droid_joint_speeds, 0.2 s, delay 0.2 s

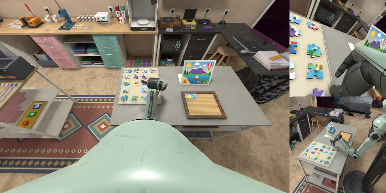R joints 8 12 119 -18 -96 21, 592 -129 78, 1 -1 -100, 80 -60 2, 12, tips 19 34 149, 20 78 150, 8 52 89, -14 48 80. Torso joints 587. Base. Head 0 57. Camera 99 -18 755, 54 1 -84, 0 -100 -1

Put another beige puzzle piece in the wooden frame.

[-0.52, 0.06, -0.12, -0.27, -0.06, 0.33, 0.89, 0.000, 0.000, 0.000, 0.000, 0.000, 0.000, 0.000, 0.000, 0.000, 0.000, 0.000, 0.000, 0.000, 0.000, 0.000, 0.00, 0.00, 0.00]
